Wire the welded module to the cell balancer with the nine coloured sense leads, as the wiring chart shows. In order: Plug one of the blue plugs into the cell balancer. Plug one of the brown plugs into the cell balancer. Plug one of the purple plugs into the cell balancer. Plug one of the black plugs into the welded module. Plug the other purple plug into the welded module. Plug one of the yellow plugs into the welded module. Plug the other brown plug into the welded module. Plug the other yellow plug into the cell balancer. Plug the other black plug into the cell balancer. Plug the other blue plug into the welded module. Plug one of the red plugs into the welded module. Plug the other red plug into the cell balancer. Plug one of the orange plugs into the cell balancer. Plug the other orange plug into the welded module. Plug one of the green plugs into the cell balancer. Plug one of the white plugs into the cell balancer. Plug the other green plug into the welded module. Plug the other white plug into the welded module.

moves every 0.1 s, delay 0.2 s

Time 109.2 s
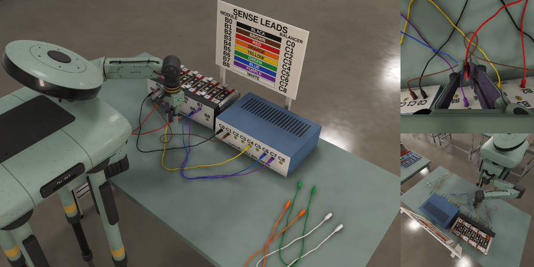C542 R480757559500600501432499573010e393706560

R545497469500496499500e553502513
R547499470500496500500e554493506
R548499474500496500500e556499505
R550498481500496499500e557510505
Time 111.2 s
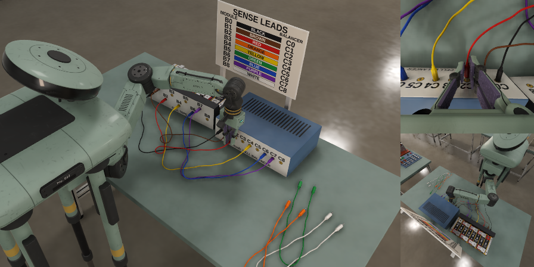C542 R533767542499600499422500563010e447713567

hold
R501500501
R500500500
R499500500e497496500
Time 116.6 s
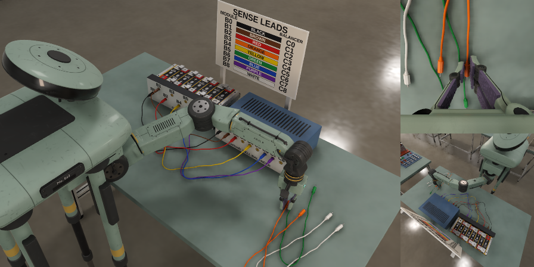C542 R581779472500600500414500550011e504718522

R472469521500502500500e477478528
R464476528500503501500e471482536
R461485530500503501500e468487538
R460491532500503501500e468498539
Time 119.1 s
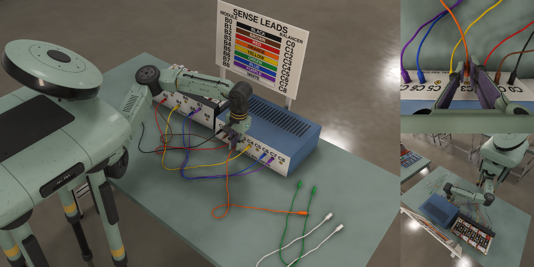C542 R539766534498600498422500563011e455714565

R502500502
hold
hold
R503500503
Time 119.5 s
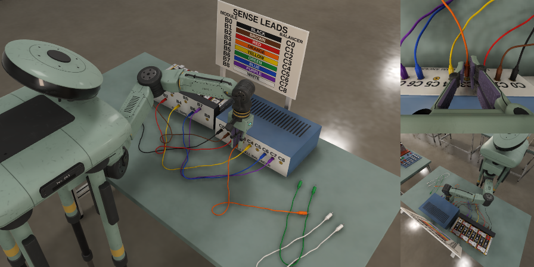C542 R540766536498600498422500563011e456715565

R505500505
R506500507
R507501508
hold
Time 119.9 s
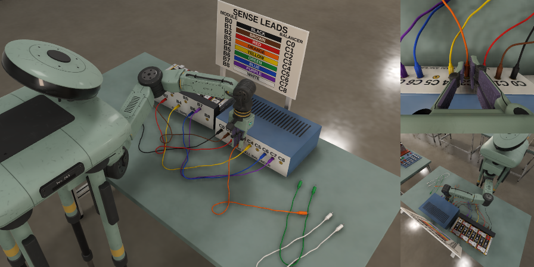C542 R541766537497600498422499563011e457715565

hold
R502501502
R501501501
hold
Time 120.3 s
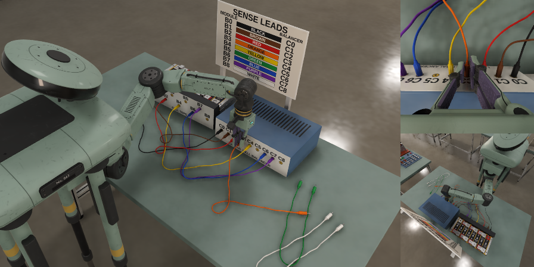C542 R541766537498600498422499563011e457715565

hold
R501501501500500499514
R501501501500500499511
hold
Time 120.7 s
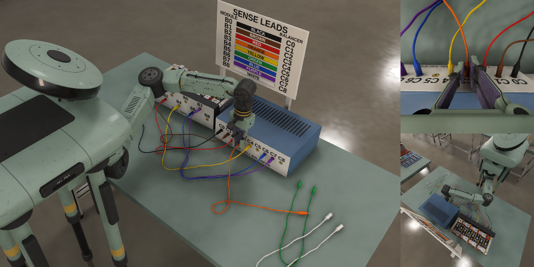C542 R542766538499600498422500563013e457715565

hold
R502493496500501500500
R507482489500502500500e510488492
R515478477500505500500e521486486
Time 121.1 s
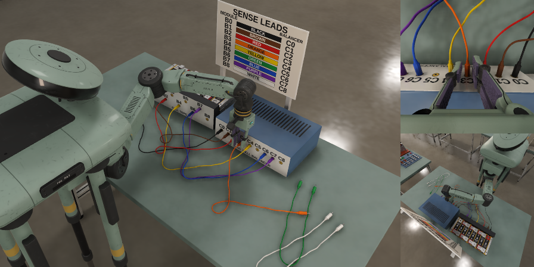C542 R542765537499600498423500563022e457715565

R523483465501511500500e532491481
R528492457501517500500e538497478
R530498454500519500500e539501476
R529502455500519499500e537503475
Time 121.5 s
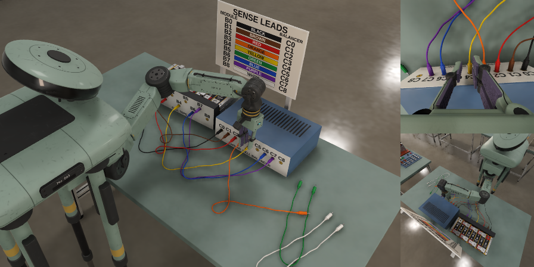C542 R549758526498600499431500572022e465711560

R530504455500519499500e537504472
R530504455500519499500e536504469
R530504455500519499500e534505467
R529503456500519498500e533505465
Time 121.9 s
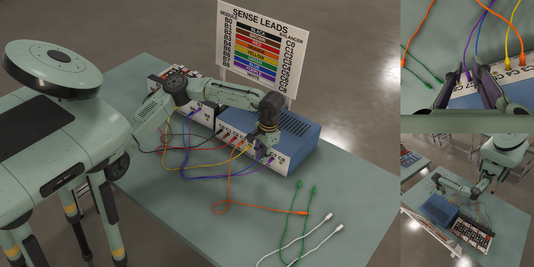C542 R564759504498600499457500590022e486713545

R530503455500519498500e531505462
R529505455500519499500e529506459
R530506455500519499500e527505455
R530507456500518498500
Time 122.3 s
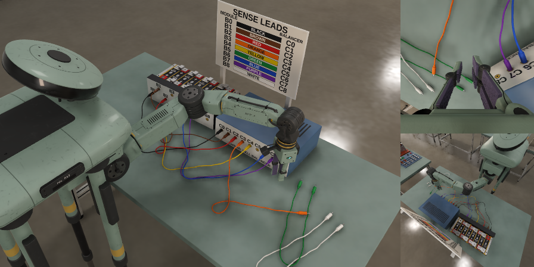C542 R577761486499600500484500599022e500715529

R528509458500516498500
R523512467500511499500
R515515478500505499500
R508512489
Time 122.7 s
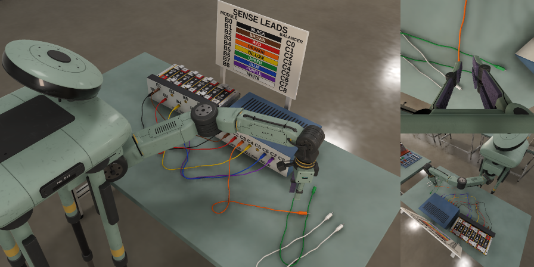C542 R588764469499600500506500600022e508717513

hold
R501501501
hold
hold
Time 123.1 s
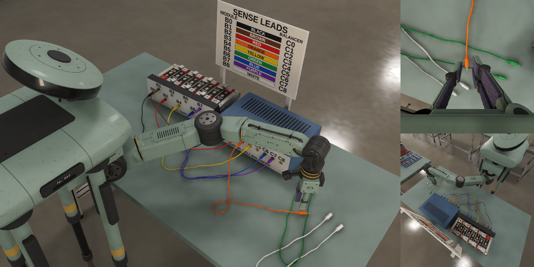C542 R591768465500600500508500600022e511721505

R501514500500498500500
R501528499500497500500
R501531499e502513504
R500524500500498500500e500507504
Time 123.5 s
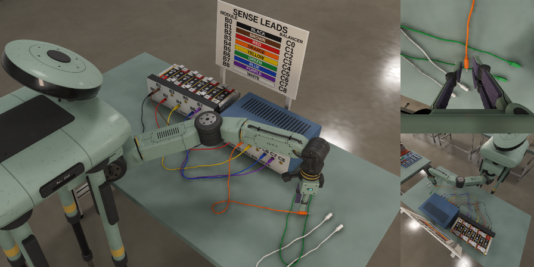C542 R591773465500600500506500600022e512724506

R500512500e499503503
Re500502501
hold
R500500500500500500478
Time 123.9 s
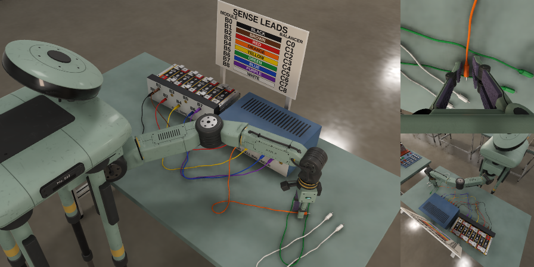C542 R592780465500600500504500600022e512726507

hold
hold
hold
hold
hold
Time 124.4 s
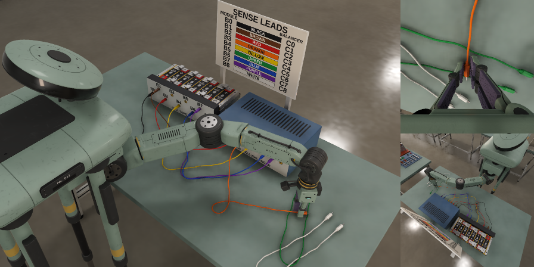C542 R592780465500600500504500600011e512726507

hold
hold
hold
hold
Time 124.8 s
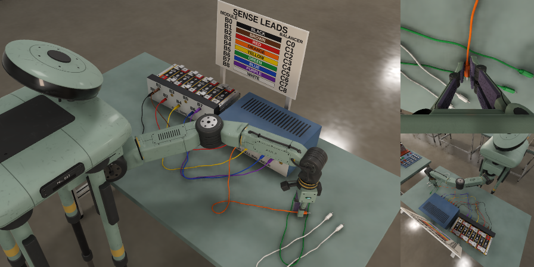C542 R592780465500600500504500600010e512726507

R496485502
R491470506
R480465516500498500500
R470470525500496501500e482482539
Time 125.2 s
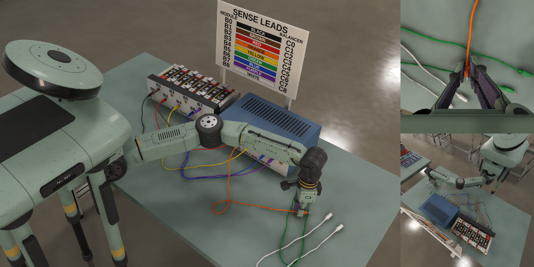C542 R591776466501600500504500600010e511723510

R462479532500494501500e475484549
R459488534499493501500e472489550
R457494536500492501500e469494549
R457496535500491502500e467495544
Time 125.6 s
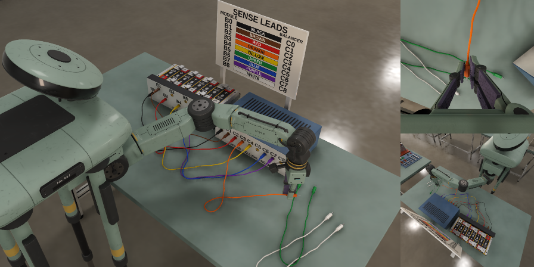C542 R577765476502600500497500600010e500716529

R457497535500490502500e464494541
R455496536500490501500e460494540
R455496536500491501500e458496537
R456496535499491502500e457496533
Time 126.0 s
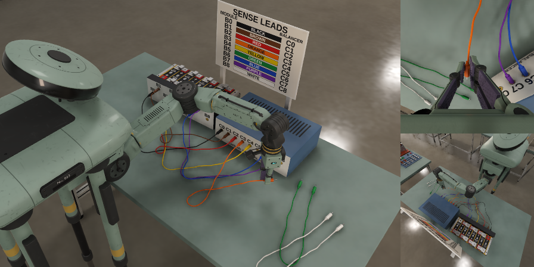C542 R558763491501600500484500599010e484714548

R457497536499491502500
R456497536500491501500
R456497536500490501500
R456497536500490501500e448499522
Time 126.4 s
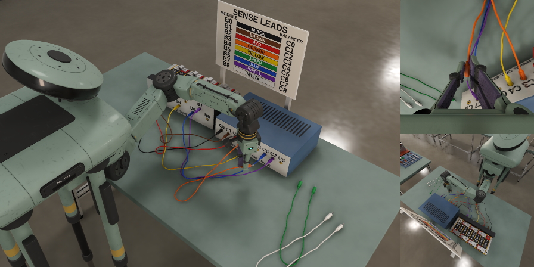C542 R539761506501600500471501596010e464713561

R457497537500491501500e447499518
R457496537500491501500e445501515
R457496537500491501500e445503511
R457496537500490501500
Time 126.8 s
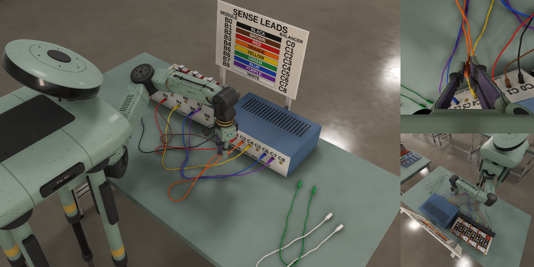C542 R523760519501600500460501592010e447713567

R457495538500490501500
R459495538500491501500e446504500
R460496539500491501500e443489491
R461497539500491501500e445490488
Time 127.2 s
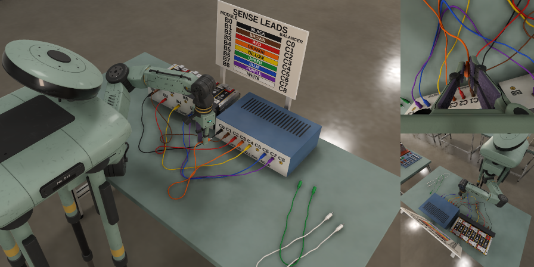C542 R502757536501600500446501584010e417716570

R462496541500491501500e451500489
R464495543500491501500e457504489
R467495544500491501500e460492483
R468496546500491501500e465490482
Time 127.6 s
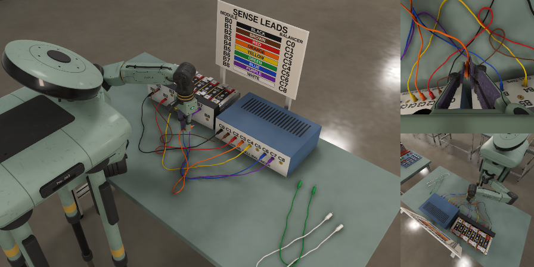C542 R485756553501600500435501576010e395715565

R471496548500491500500e475499488
R476497550501491500500e483503493
R481497551501491500500e493502497
R484498553501492501500e498503500
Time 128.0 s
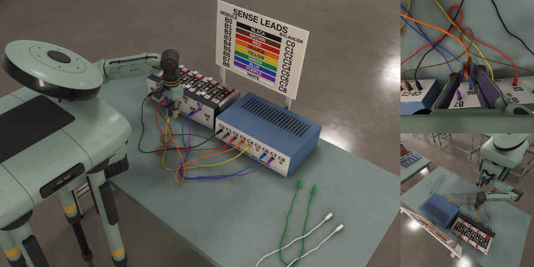C542 R471754573501600499426501567010e383713559

R486505551501495501500e502506503
R488512546501497500500e503508504
R492517532
R497518515
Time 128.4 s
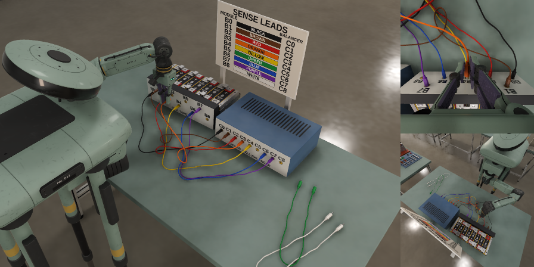C542 R464755595500600499419501559010e384716560

R500512505
hold
hold
hold
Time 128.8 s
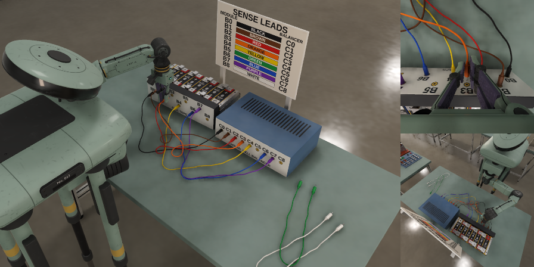C542 R462760601500600500419501559010e383719560

R501500500
R502500502
R505500505
R507500508
R508500510
